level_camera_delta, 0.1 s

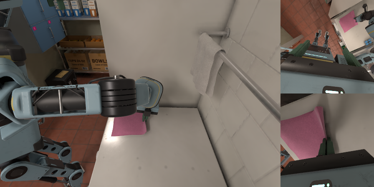R 19 614 508, -15 99 1, 99 15 -4, 2. L -321 72 618, 1 100 -1, 68 -1 -73, 110. Camera 633, -1 64 77, 100 1 0

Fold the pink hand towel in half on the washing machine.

R501500500500500500498 L500500500
